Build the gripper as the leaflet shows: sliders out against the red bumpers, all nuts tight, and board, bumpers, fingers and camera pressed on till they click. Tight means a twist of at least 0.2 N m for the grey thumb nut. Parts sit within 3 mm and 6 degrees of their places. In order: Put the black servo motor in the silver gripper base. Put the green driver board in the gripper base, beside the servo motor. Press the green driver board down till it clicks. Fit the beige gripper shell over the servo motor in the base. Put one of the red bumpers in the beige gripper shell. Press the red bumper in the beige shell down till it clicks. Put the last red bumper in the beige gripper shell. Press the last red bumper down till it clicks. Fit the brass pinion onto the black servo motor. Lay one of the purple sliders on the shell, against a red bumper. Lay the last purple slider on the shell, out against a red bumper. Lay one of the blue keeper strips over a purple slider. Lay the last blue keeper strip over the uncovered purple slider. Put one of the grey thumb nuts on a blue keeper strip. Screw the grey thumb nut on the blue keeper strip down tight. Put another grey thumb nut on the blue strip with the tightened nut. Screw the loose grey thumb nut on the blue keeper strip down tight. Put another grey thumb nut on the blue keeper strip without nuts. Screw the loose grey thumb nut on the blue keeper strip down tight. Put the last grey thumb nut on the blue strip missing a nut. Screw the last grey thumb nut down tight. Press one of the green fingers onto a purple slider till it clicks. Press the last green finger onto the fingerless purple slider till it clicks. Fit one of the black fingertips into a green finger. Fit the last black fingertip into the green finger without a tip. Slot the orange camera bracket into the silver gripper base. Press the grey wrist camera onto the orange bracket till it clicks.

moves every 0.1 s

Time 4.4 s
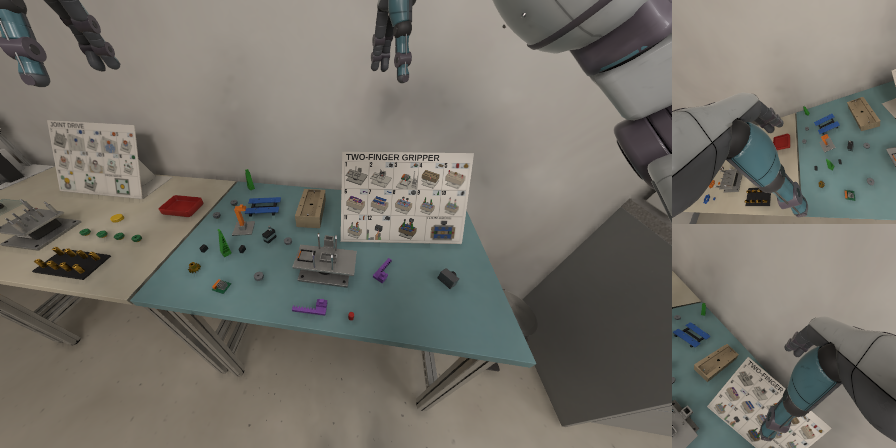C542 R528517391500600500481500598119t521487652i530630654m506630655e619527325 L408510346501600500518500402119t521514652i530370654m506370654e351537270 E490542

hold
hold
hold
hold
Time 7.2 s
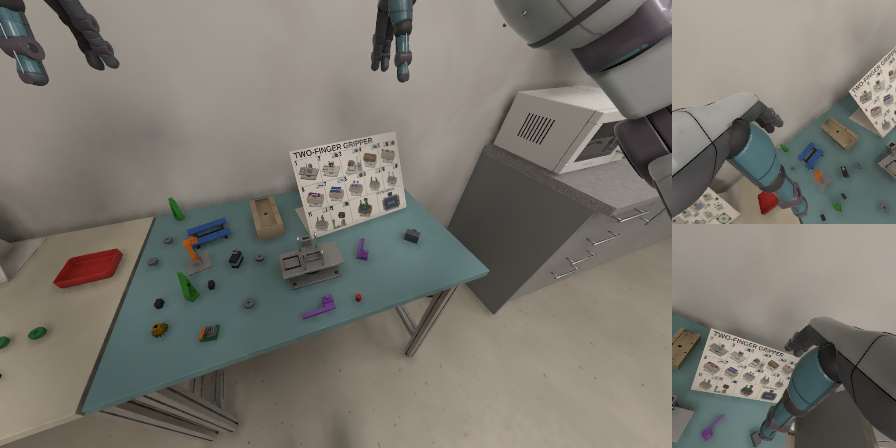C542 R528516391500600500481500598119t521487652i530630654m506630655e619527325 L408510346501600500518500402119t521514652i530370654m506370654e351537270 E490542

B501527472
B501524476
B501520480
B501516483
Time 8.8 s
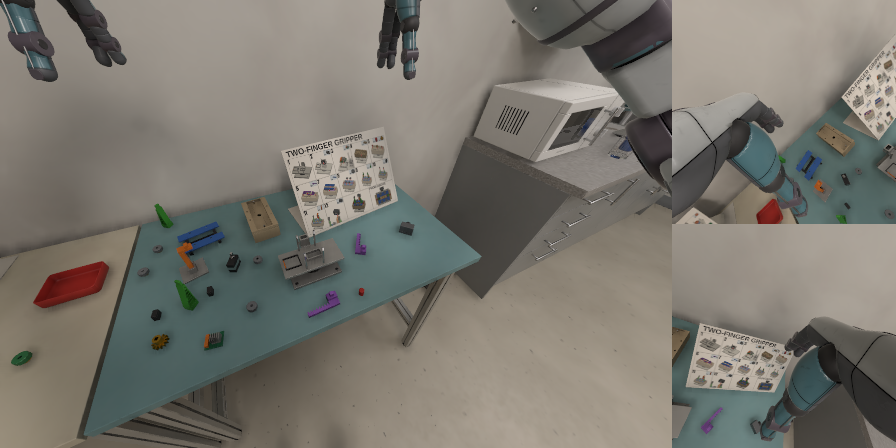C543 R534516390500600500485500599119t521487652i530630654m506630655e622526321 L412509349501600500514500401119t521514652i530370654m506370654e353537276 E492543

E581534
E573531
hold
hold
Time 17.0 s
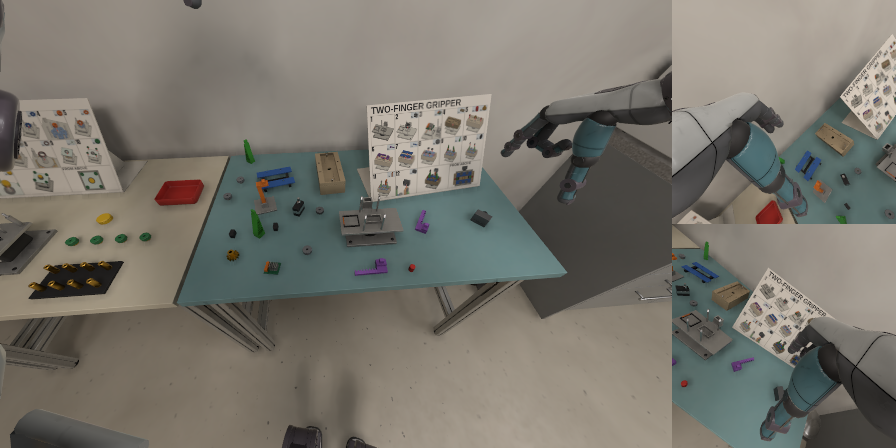C551 R592567339500600500474500597083t522487652i522625654m508554593e669535224 L455510373500600500480500402119t521513652i530371654m506370654e373534321 E511551

R458515513500506500500t500507501i500487501 L499544505500509500500t500493501i500507501m500508500e462501469
R453514516501507500500t500510501i500488500 L497549506500511499500t500491501i500509501m500510500e465505469
R450517516501506500500t500511501i500489500 L498553505500512499500t500489500i500510500m500511500e471516473
R452517516501506500500t500511500i500489500 L500554505500512499500t500489500i500510500m500511500e478523478
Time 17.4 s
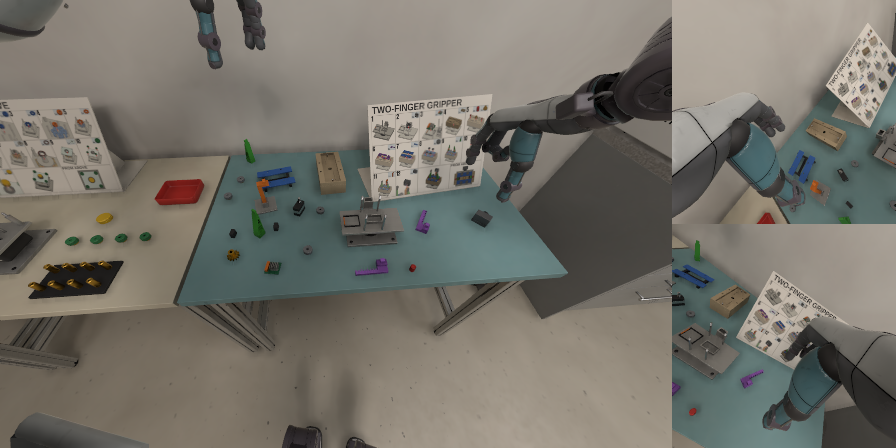C551 R574573345500600501483499599063t522498653i522609654m508554593e666535240 L455529375500600500465500406098t522501653i530383655m506383654e361536310 E511551

R452518516501507500500t500511500i500489500 L502554505500512499500t500489500i500510500m500511500
R452518516501507500500t500511500i500494500 L502554505500512499500t500489500i500511500m500511500
R451518515501506500500t500511500i500495500e475505553 L500553505500512499500t500489500i500511500m500511500
R451517515501506500500t499500500i500499500e473505552 L499553505500511499500t500488500i500510500m500511500
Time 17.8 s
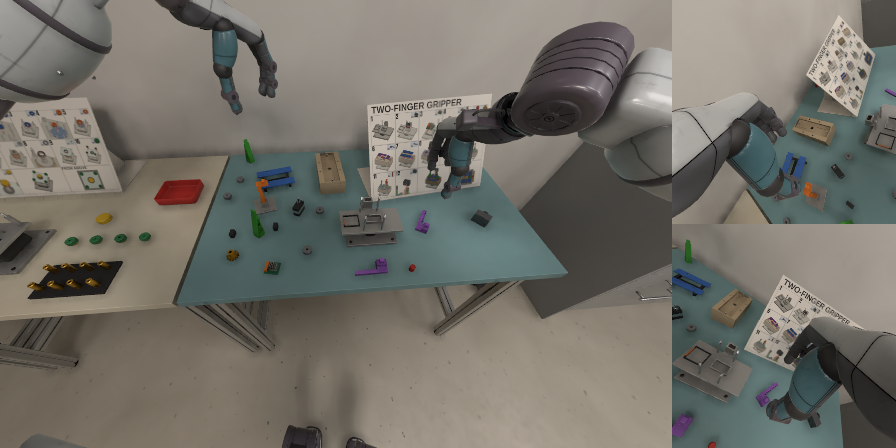C551 R555580351500600501492499600046t522512653i522601654m508554593e657538261 L455551377500600500450500413071t522488653i530397655m506397654e355546303 E511551

R451517515501507500500t500505500i500491500m500500498e470506552 L499549505500510499500t500489500i500510500m500511500
R451519515501507500500t499500500i500499500m500500499e466509552 L501544504500510499500t500491500i500505500m500505500e494521489
R451518516501507500500t500504500e462509551 L500526502t500498500i500505500m500505500
R452519516501506499500t500501500i500502500m500500501e461510548 Lt500498500i500504500
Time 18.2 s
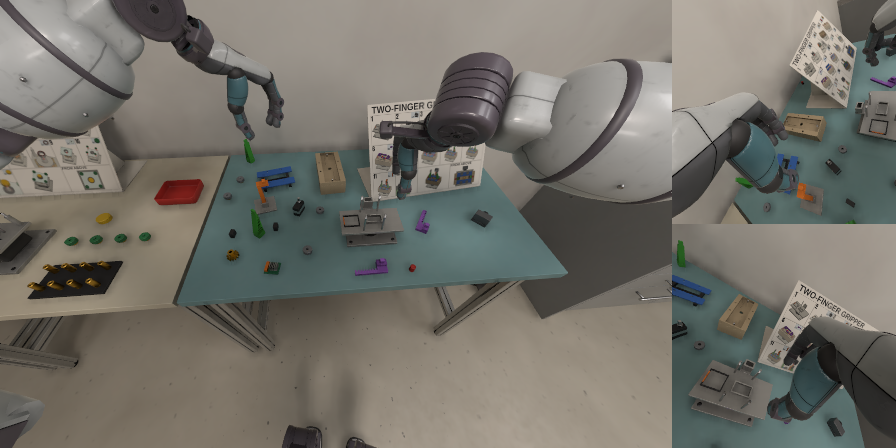C551 R535587357499600502503498600043t521513653i522598654m508554592e644541282 L455565378500600500441500419054t522479653i530404655m506405654e353553298 E511551

R452518515501506499500t501508500i501493500m500500499e458510546 L500500500t500501500i500503500m500501500
R452518514501507500500t500501500i499501500m500500501e456510543 Lt500493499i500506499m500503499
R451519515501507500500t500501500i500501500e453511541 Lt500498500i500501500m500501500
R452519516501507500500t500499500i499505500m500500501e453512537 Lt500497500i500502500m500502500
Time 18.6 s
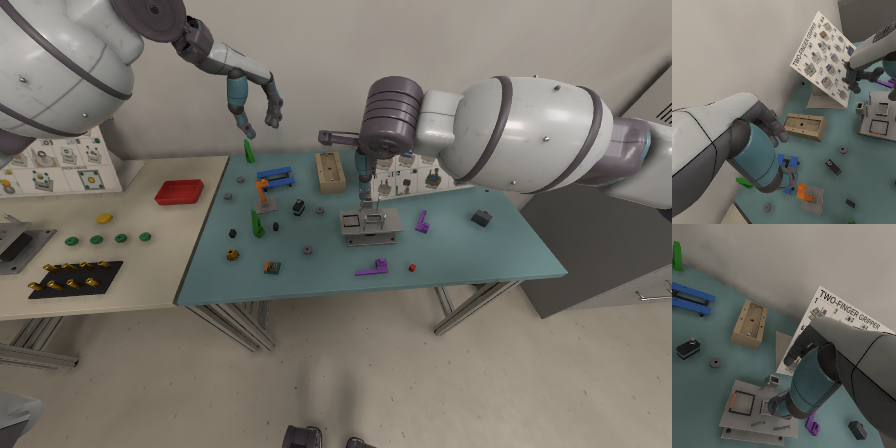C551 R515595363500600502512498599040t521516653i522598654m508554593e626545300 L455565379500600500441500419047t522476653i530409655m506407654e352553298 E511551

R452519516502506500500t500501500i500502500e451512534 Lt500502500i500498500m500499500
R452520515502506500500e450512531 Lm500499500
R452520514501506499500e449512529
R452520515501507500500e447513526 Li500499500
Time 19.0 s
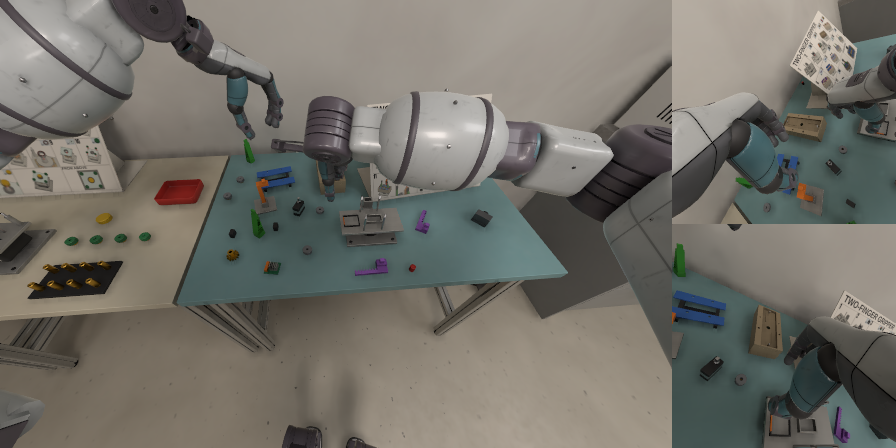C551 R496602369501600503521497598040t521517653i522599655m508554593e605550313 L455565378500600500441500419050t522477653i530407654m506407654e352553298 E511551

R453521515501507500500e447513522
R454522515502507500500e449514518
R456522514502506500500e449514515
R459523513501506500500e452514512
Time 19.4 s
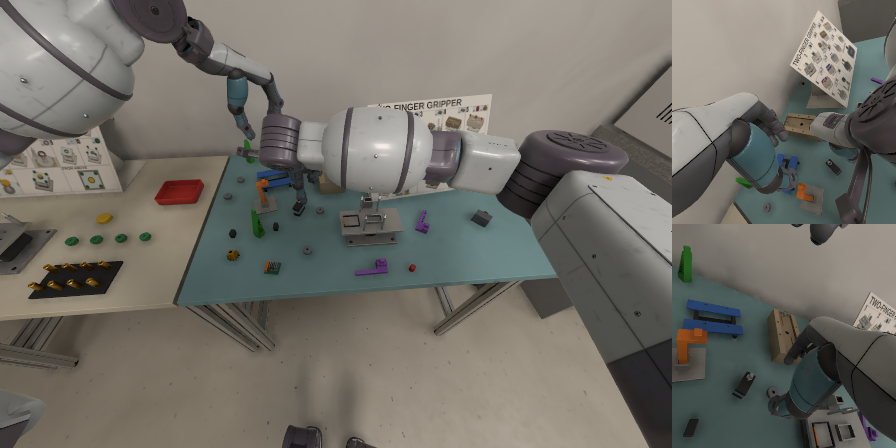C551 R477611375501600504530496595040t521517654i522599654m508554593e584556320 L455565379500600500441500419050t522477653i530407654m506407654e352553298 E511551

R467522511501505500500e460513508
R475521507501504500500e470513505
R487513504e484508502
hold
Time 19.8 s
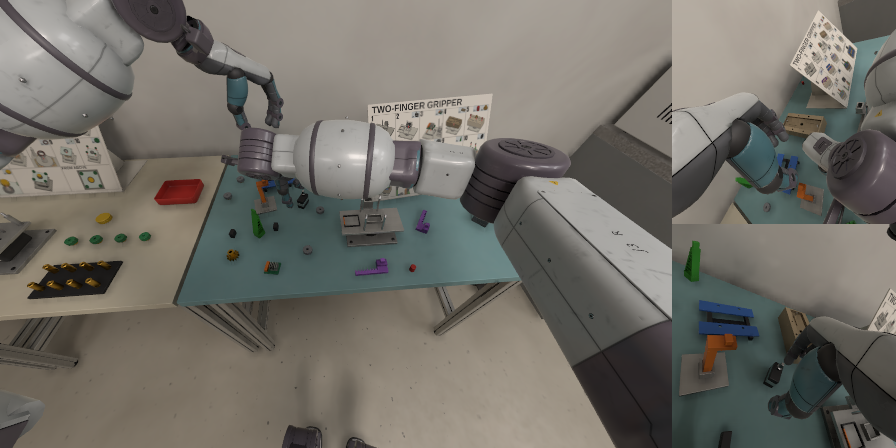C551 R468618377502600504535496594040t521517654i522599655m508554593e571560323 L455565378501600500441500419050t522477653i530407654m506407654e353553298 E511551

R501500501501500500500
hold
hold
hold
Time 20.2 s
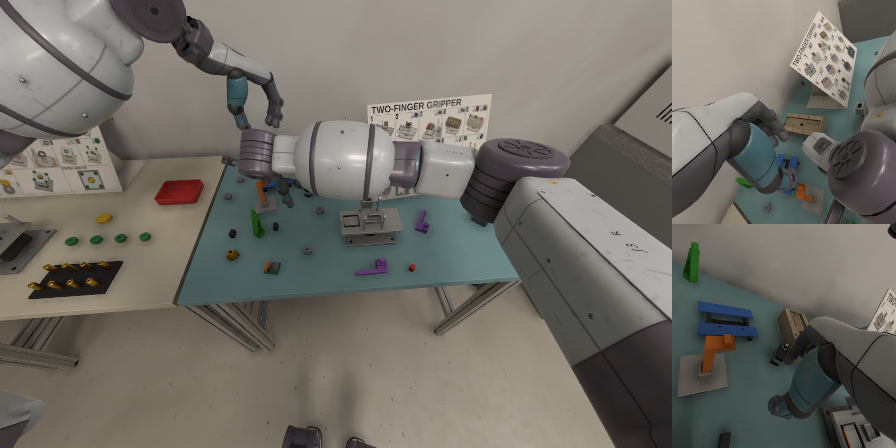C551 R468618377502600505535495594040t521517654i522599655m508554593e571560323 L455565379501600500441500419050t522477653i530407654m506407654e352553298 E511551

R501499502
R505494513
R509489526500501500500
R513488538e501489502
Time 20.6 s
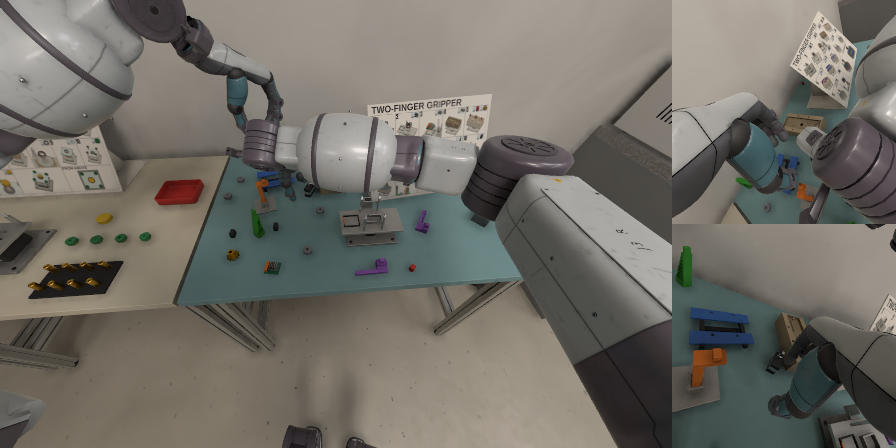C551 R471616384502600504535495593040t521517654i522599655m508554593e571559323 L455565379501600500441500419050t522477653i530407654m506407654e352553298 E511551

R514492541500501500500e500490502
R512503535501501500500e499497501
R507513524e498505499
R503513512
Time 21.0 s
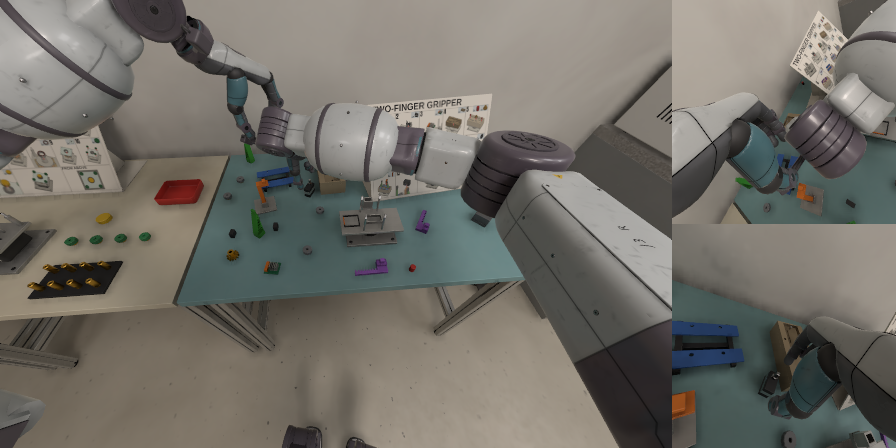C551 R475618397502600504536495593040t521517654i522599654m508554593e570557323 L455565379501600500441500419050t522477653i530407654m506407654e352553298 E511551

R501505504
hold
hold
hold
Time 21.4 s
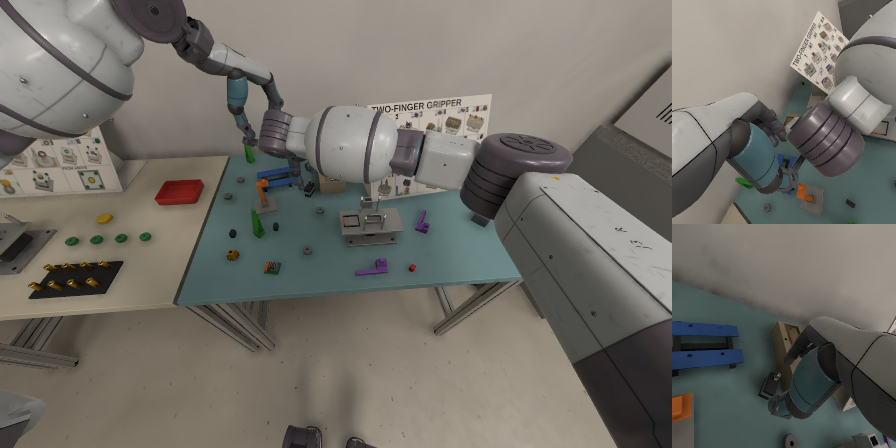C551 R475618397502600505536495593040t521517654i522599654m508554593e570558323 L455565379501600500441500419050t522477653i530407654m506407654e352553298 E511551

R501505504
R502510507
R502514506
R501515502500499500500
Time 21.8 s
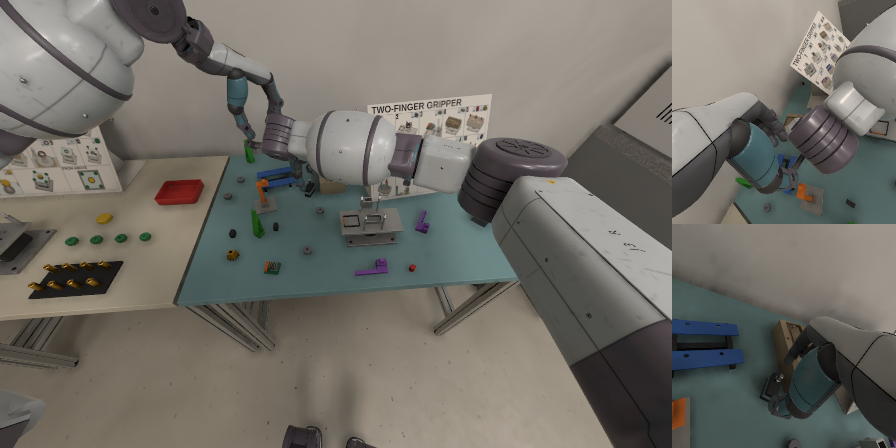C551 R475622399502600505536495593040t521517654i522599654m508554593e570560323 L455565379501600500441500419050t522477653i530407654m506407654e352553298 E511551

R500518500
R500520500e499507499
R500518500
R500513500
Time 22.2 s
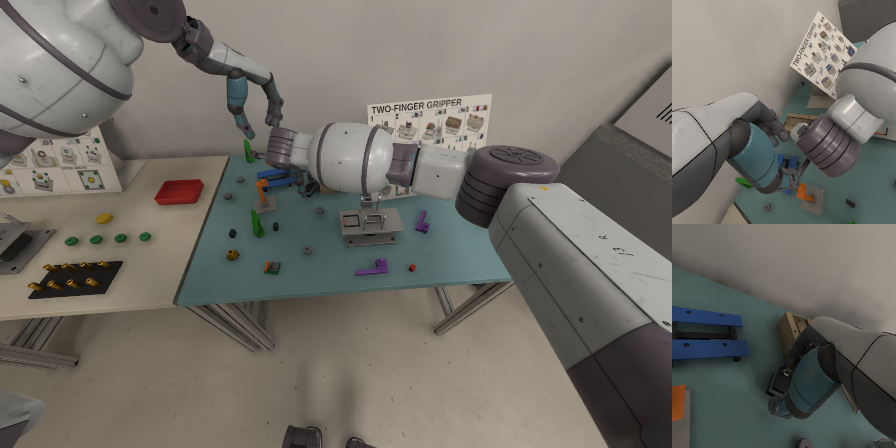C551 R475629399502600505535495593040t521517654i522599654m508554593e569563322 L455565378501600500441500419050t522477653i530407654m506407654e352553298 E511551

R500506500
hold
hold
hold
R500501500t500502500i500498500
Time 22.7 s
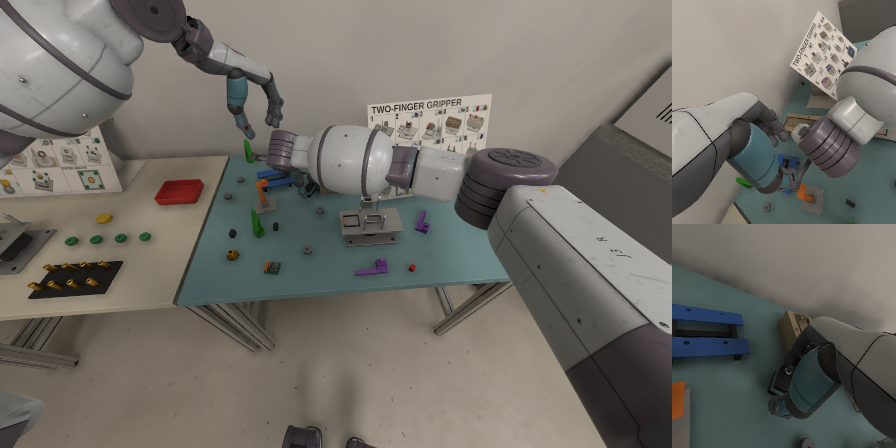C551 R475630399502600505535495593040t521517654i522599654m508554593e569564322 L455565379501600500441500419050t522477653i530407654m506407654e352553298 E511551

Rt500505500i500495500
hold
Rt500505500i500495500
Rt500504500i500495500
